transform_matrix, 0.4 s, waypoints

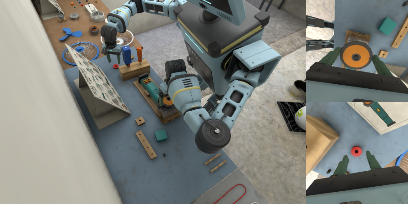R 488 -351 57, -1 0 -100, 87 -50 -1, 53. L 322 126 143, 0 0 -100, 99 14 0, 98. Base. Camera 633 588 861, -25 -54 -81, -92 39 3
right matrix: 0.500 0.866 -0.006 0.488 0.866 -0.500 0.002 -0.351 -0.001 -0.006 -1.000 0.057; gripper: 0.053
left matrix: -0.142 0.990 -0.003 0.322 0.990 0.142 0.002 0.126 0.003 -0.003 -1.000 0.143; gripper: 0.098
base: 0.000 0.000 0.000

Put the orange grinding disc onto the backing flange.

right matrix: 0.500 0.866 -0.004 0.488 0.866 -0.500 0.002 -0.351 -0.001 -0.004 -1.000 0.052
left matrix: -0.141 0.990 -0.003 0.322 0.990 0.141 0.002 0.126 0.002 -0.003 -1.000 0.143; gripper: 0.088
